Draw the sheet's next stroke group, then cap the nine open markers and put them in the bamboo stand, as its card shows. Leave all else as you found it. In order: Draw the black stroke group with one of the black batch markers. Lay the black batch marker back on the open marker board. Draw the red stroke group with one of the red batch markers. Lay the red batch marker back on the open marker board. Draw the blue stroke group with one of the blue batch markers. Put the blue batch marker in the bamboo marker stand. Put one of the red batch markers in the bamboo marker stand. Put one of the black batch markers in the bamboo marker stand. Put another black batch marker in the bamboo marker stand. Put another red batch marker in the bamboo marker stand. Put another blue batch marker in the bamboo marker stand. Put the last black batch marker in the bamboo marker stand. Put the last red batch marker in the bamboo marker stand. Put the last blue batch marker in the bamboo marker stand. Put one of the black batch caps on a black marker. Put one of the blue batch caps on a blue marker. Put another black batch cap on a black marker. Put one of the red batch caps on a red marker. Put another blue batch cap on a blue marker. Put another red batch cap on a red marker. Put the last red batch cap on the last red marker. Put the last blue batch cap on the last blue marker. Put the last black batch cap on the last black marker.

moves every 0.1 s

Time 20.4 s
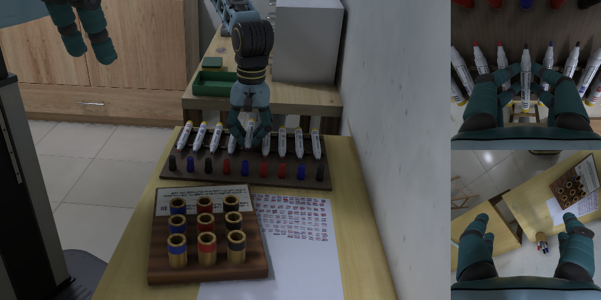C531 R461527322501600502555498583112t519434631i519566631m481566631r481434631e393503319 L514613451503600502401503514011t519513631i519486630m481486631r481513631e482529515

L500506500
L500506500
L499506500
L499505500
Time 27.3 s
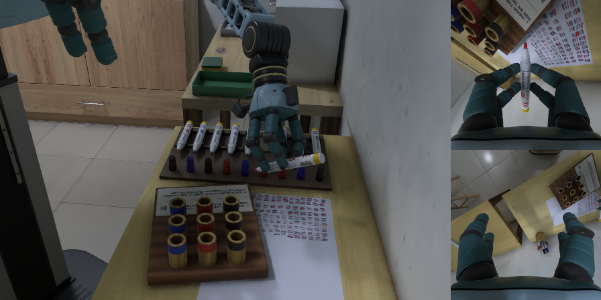C531 R461527322501600502555498583112t519434631i519566631m481566631r481434631e392503319 L522595393507571430576541550011t519513630i519486631m481486630r481513630e487535498

L500507463487535471500
L500510463487534470500
L500519466488531472500
L500529471489526476500
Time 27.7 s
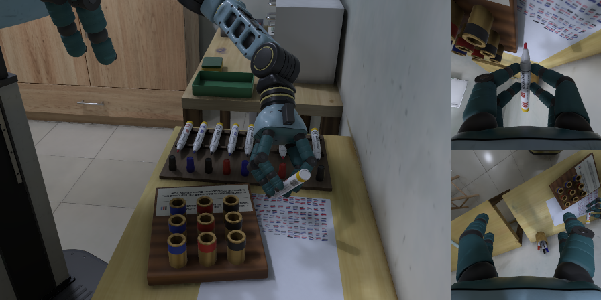C531 R461527322501600502555498583112t519434631i519566631m481566631r481434631e392503319 L522598380498560420598515509011t519513630i519486631m481486630r481513630e485543487

L499533481492517483500
L498530490495509491500
L498520497
L498510500
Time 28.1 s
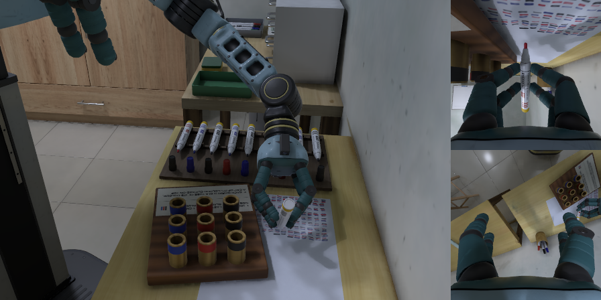C531 R461527322501600502555498583112t519434631i519566631m481566631r481434631e392503319 L522608375493554416600501492011t519513630i519486631m481486630r481513630e480551478

hold
hold
hold
hold
L500500501
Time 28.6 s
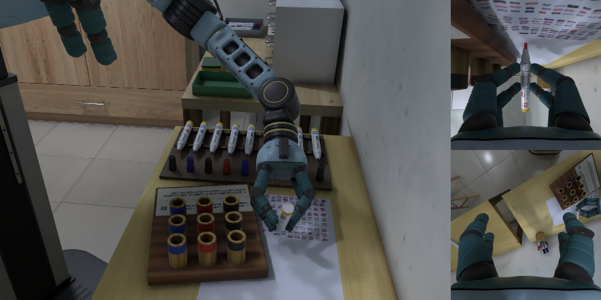C531 R461527322501600502555498583112t519434631i519566631m481566631r481434631e392503319 L522609375493554416600501493011t519513630i519486631m481486630r481513630e480551477

L501502500500500499500
L501504499
L501505499
L500504500
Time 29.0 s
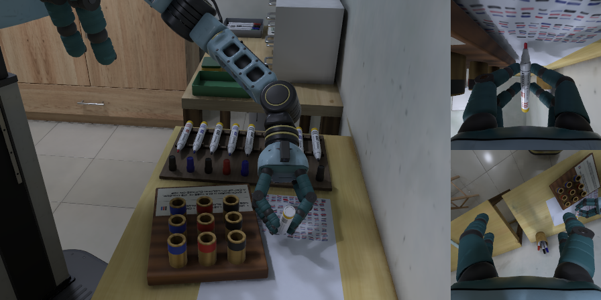C531 R461527322501600502555498583112t519434631i519566631m481566631r481434631e392503319 L523610374494554416600500492011t519513630i519486631m481486630r481513630e480552476

L499503501
L498501501
hold
L499500501
hold
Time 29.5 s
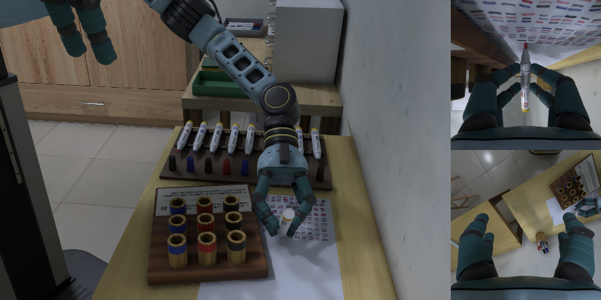C531 R461527322501600502555498583112t519434631i519566631m481566631r481434631e392503319 L523611374494554416600500492011t519513630i519486631m481486630r481513630e479552475

L499501501
L499501500
L499499501
hold
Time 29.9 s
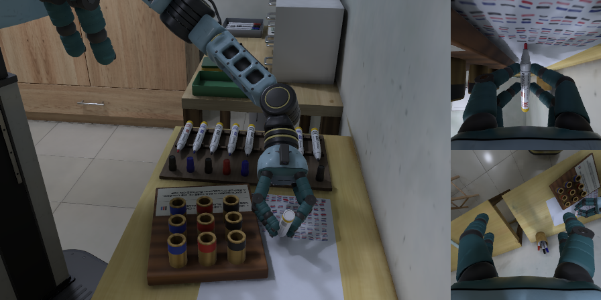C531 R461527322501600502555498583112t519434631i519566631m481566631r481434631e392503319 L523611374494554416600500493011t519513630i519486630m481486630r481513630e479552475

hold
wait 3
L499499500
L497500500
L496500500
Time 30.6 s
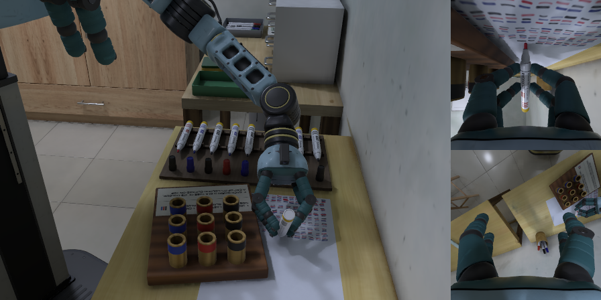C531 R461527322501600502555498583112t519434631i519566631m481566631r481434631e392503319 L522611374494554416600500493011t519513630i519486630m481486630r481513630e479552475

L495500501
L495500501
L494500501
L494500501
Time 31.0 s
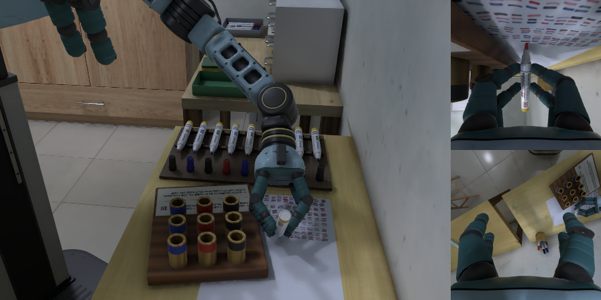C531 R461527322501600502555498583112t519434631i519566631m481566631r481434631e392503319 L521612374494554416600500493011t518513630i519486630m481486630r481513630e479553476

hold
L496499500t500492498
L497495501
L498491501
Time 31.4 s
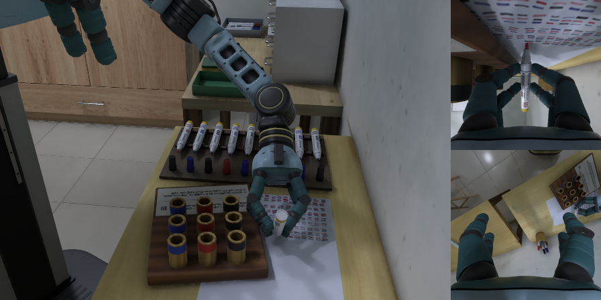C531 R461527322501600502555498583112t519434631i519566631m481566631r481434631e392503319 L520611374494555416600500492011t518514631i519486630m481486630r481513631e479553477

L499491501
L499493501
hold
hold
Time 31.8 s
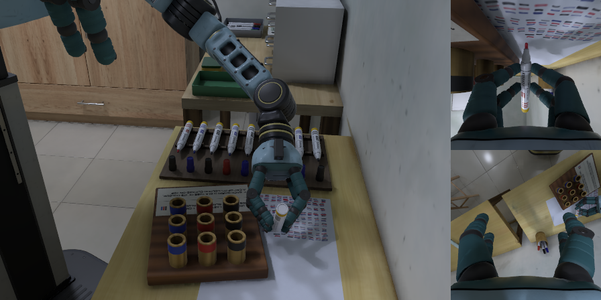C531 R461527322501600502555498583112t519434631i519566631m481566631r481434631e392503319 L520609375494554416600500493011t518514631i519486630m481486630r481513631e480552478

hold
L499488502500500501500
L499477505501497503500
L500467514505489510500
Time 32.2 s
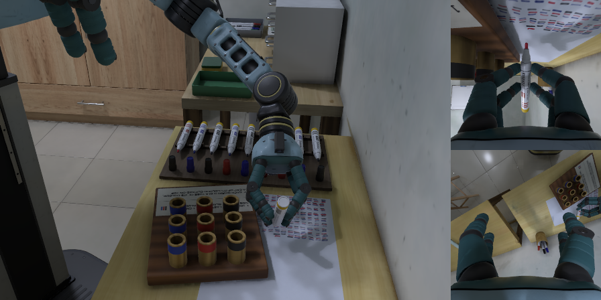C531 R461527322501600502555498583112t519434631i519566631m481566631r481434631e392503319 L520605375494555417600502495011t518514631i519486630m481486630r481513631e481551480

L499465524508480518500
L499471533511471526500
L498479538512466530500
L498486539512464531500e509471529
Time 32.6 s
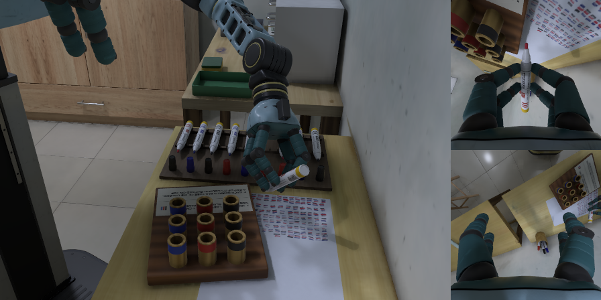C531 R461527322501600502555498583112t519434631i519566631m481566631r481434631e392503319 L520596386504565424592529529011t518514631i519486630m481486630r481513631e486541493

L498490540512462531500
L499492540512461530500
L500495541512460529500
L501496541511459528500
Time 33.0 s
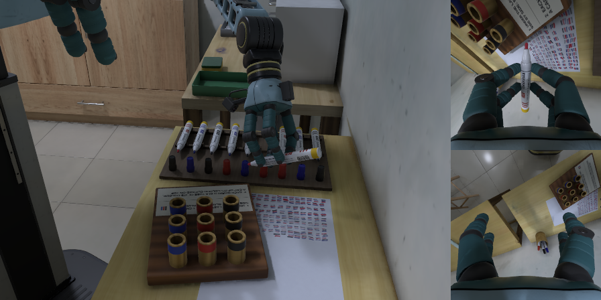C531 R461527322501600502555498583112t519434631i519566631m481566631r481434631e392503319 L521594399511576437555548568011t518514631i519486630m481486630r481513631e487533502

L501498541511458527500
L501499541511457525500
L501500542511457524500
L500501542510456522500
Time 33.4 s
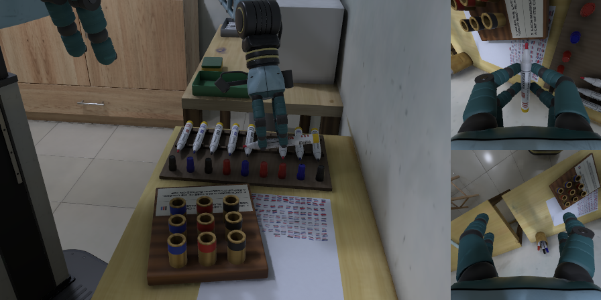C531 R461527322501600502555498583112t519434631i519566631m481566631r481434631e392503319 L522594413515587453501547588011t518514631i519486630m481486630r481513631e486530507

L500503543510455521500
L500504543511454519500
L500505542511454518500
L500507541512453516500
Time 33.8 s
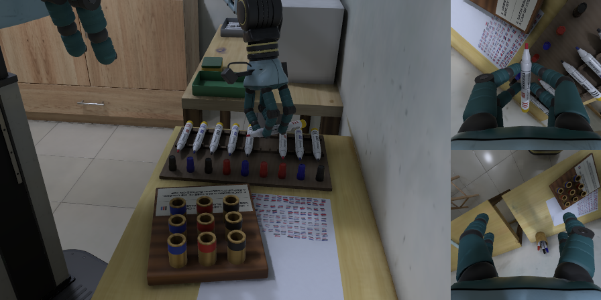C531 R461527322501600502555498583112t519434631i519566631m481566631r481434631e392503319 L523596428515595472447532578011t518514631i519486630m481486630r481513631e484528512

L500508540512453515500e500496502
L501511540512452514500
L502515538512453512500
L502524535512457510500
